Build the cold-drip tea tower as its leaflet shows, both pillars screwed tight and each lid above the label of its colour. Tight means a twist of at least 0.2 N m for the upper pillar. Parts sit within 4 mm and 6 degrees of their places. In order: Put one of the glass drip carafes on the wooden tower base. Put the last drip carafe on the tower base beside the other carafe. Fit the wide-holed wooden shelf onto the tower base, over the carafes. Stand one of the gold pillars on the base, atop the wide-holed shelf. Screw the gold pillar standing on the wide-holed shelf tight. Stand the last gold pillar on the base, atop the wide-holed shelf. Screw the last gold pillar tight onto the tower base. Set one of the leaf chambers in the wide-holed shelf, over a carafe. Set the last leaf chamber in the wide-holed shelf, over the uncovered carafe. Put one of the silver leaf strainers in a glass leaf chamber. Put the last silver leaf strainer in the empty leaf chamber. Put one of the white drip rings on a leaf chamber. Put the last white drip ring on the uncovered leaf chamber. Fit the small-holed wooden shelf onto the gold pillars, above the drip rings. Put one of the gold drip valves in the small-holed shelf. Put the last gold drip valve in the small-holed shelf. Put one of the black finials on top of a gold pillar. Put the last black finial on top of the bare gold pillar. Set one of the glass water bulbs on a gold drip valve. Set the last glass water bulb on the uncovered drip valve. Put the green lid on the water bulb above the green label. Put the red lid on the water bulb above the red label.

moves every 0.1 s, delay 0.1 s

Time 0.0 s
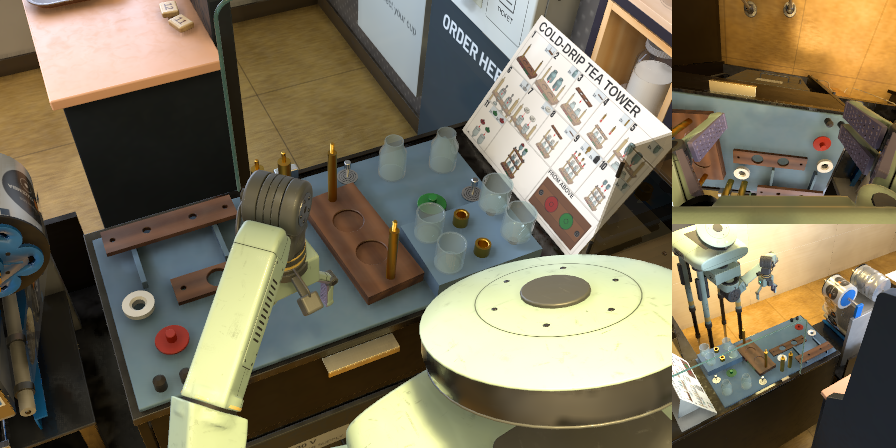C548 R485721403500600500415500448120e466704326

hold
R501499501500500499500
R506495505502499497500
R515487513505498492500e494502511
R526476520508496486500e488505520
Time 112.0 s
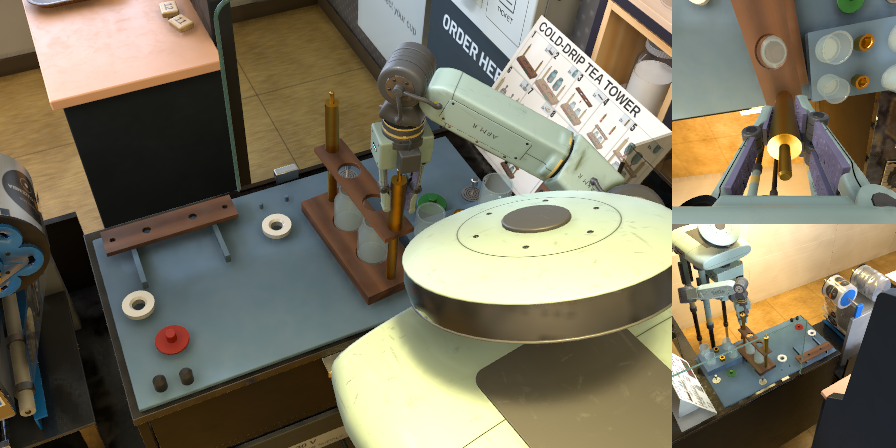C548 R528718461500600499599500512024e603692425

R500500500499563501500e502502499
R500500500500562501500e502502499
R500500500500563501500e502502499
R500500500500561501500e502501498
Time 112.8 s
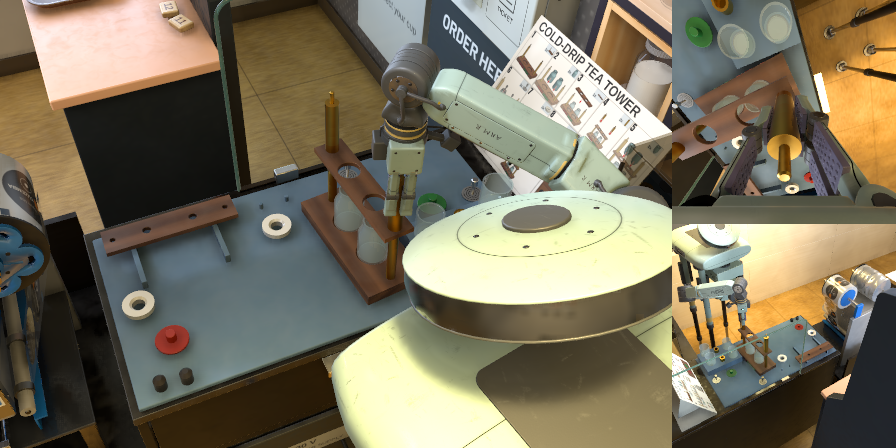C548 R528718461499600500496500400024e603691424

hold
hold
R500500500500500500515
R500500500500500500510
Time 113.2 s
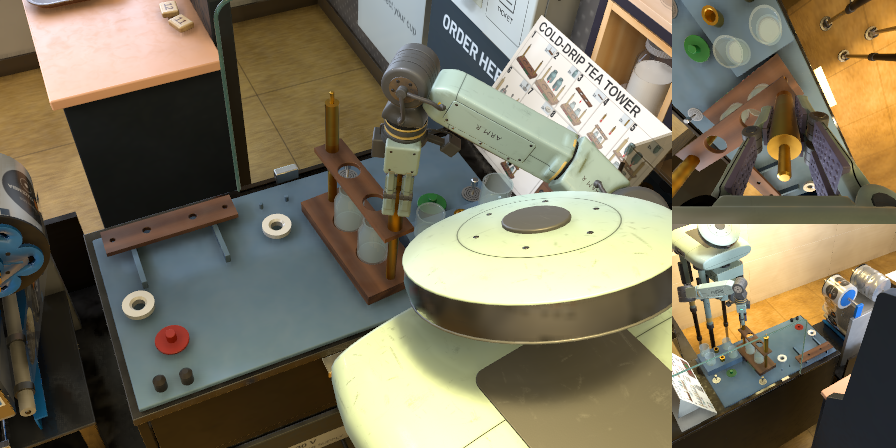C548 R528718461499600500487500401024e603691424

hold
hold
R500500500500491500500
R500500500500470500500e500502502
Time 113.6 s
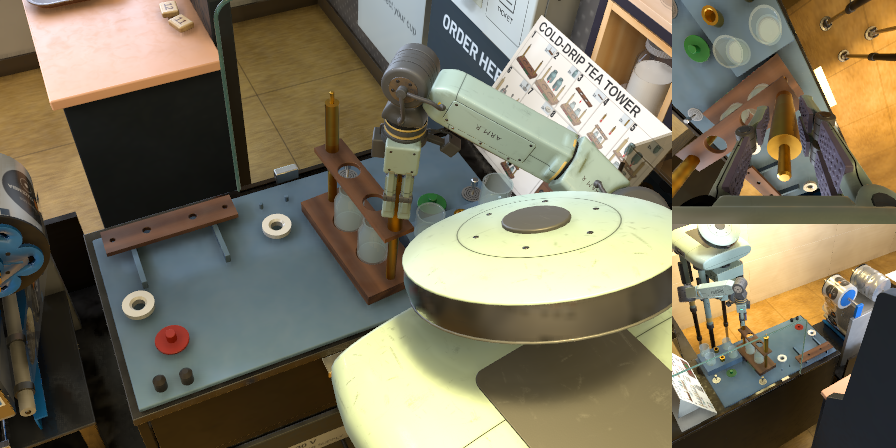C548 R528718461499600500487500401034e603691424

R500500500500451500500e500501501
R500499499500444500500e499502503
R500500499500441500500e500502502
R500500500500441500500e499502503
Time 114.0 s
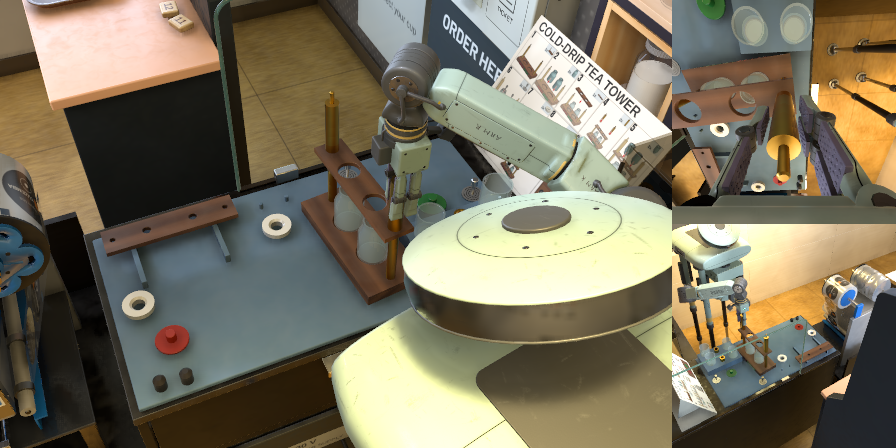C548 R528718461499600499544500410034e603693425

R500500500501441500500e499499500
R500500500501442500500e499499500
R500500500500442500500e499498500
R500500500500441500500e499500502
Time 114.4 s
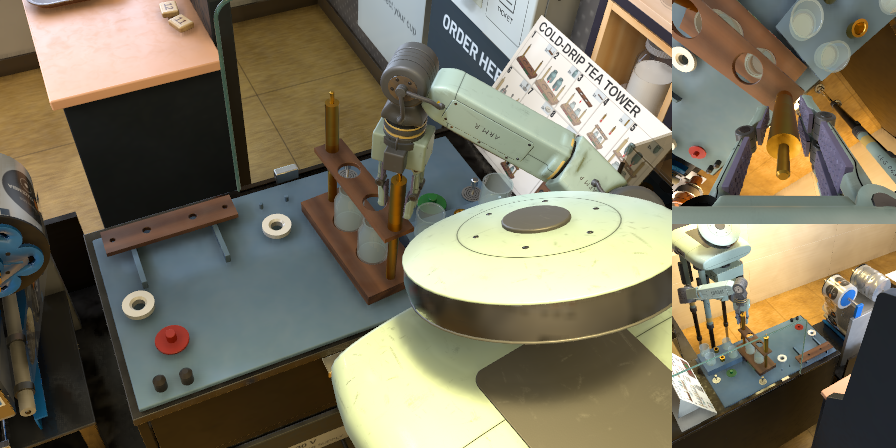C548 R528718461499600499596500472034e603693425

R500500500500440500500e499497499
R500500500501441500500e499499500
R500500500501442500500e499499500
R500500500500442500500e500499500
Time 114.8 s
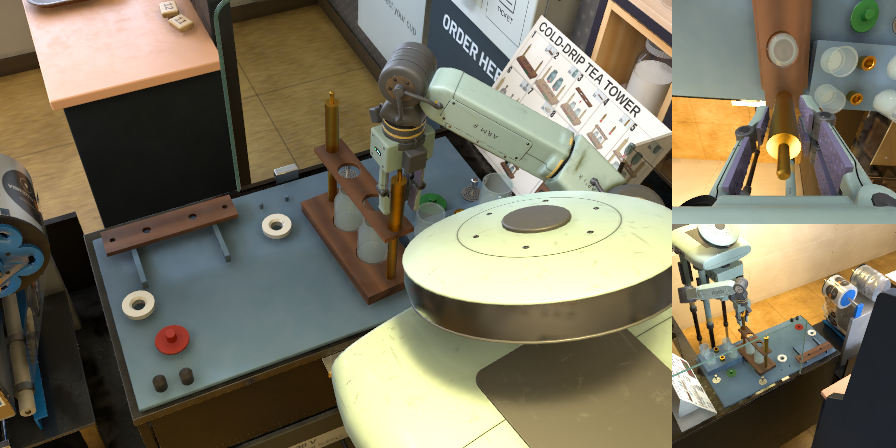C548 R528718461501600499584500554034e603692425

R500500500500441499500e500498499
R500500500500441500500e500500500
R500500500500441500500e501499498
R500500501500441500500e501501500
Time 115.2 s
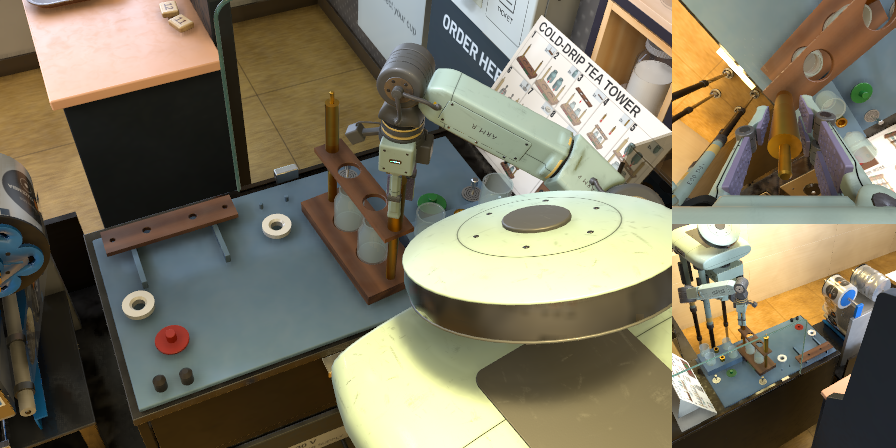C548 R528718461501600500517500599034e602692425

R500500500501441500500e500503501
R500500500500441500500e501503501
R500500500500441500500e502499497
R500500500500441500500e501498498
